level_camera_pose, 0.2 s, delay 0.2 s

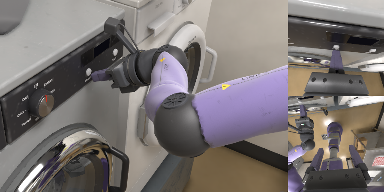R 113 245 762, 0 100 0, 48 0 88, 68. L -56 448 687, -76 50 42, 49 0 87, 0. Camera 1548, 5 58 81, 100 -9 0
R528561440500600500548500588068 L486612422424550542549500587000

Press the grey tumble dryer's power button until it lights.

R528561441500600500548500588068 L484612422424550542549500587000
